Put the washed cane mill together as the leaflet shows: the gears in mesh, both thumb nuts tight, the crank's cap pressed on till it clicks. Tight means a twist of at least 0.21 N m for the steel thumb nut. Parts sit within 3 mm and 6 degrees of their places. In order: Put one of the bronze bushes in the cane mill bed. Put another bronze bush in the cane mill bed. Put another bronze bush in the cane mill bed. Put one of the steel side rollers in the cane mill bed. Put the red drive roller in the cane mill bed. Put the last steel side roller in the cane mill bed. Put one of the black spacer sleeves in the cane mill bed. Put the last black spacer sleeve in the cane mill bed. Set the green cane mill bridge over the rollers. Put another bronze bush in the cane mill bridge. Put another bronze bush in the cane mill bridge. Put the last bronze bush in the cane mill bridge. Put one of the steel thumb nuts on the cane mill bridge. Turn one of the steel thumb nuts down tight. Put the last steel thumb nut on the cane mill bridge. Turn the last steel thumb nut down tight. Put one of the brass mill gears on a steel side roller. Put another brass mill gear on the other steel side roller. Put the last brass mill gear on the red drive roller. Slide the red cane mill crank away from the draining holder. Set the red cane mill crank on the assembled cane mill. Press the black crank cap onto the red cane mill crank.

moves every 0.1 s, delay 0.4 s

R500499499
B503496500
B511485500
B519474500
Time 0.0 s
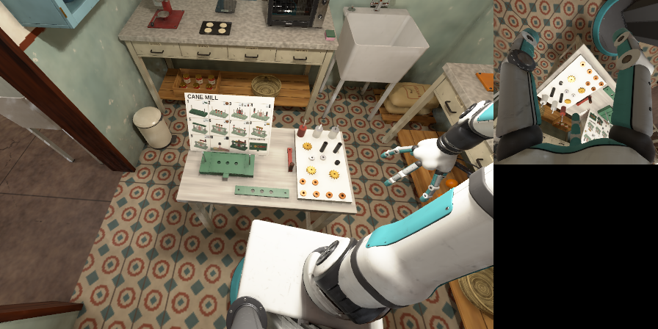C560 R636654330500600500402500520158t500410647i585472647m553573647r447573647l415472647e575533273

B523469499
B521473499
B513483500
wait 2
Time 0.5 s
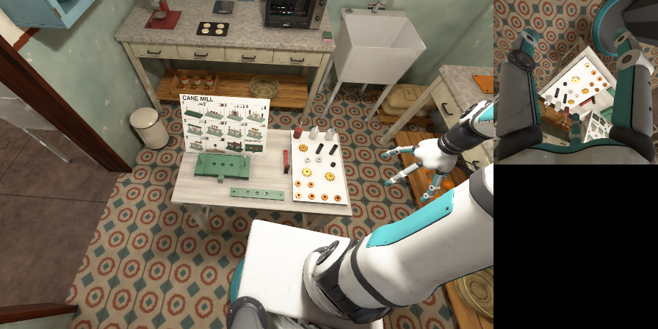C560 R637654330500600500402500521158t500410647i585472647m553573647r447573647l415472647e576533274

hold
hold
hold
hold
hold
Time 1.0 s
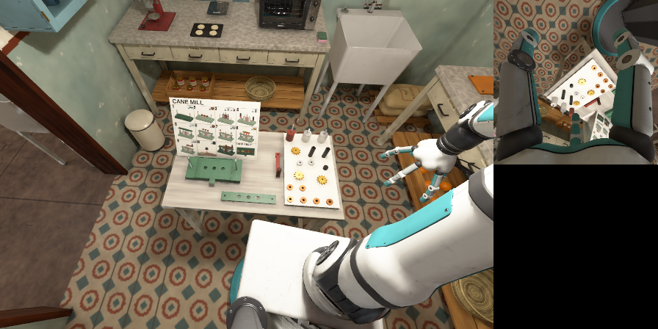C560 R636653330500600500402500520158t500410647i585472647m553573647r447573647l415472647e575533273

hold
hold
Ri505499498l495499498
Ri513496493l487496493
Ri519494489l481494489
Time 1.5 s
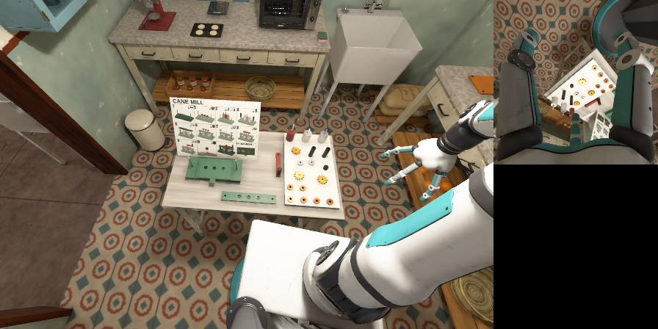C560 R636654330500600500402500521158t500410647i585472647m553573647r447573647l415472647e575533273

Ri518494489l482494489
Ri513496491l487496491
Ri510497492l490497492
hold
Ri504499496l496499496
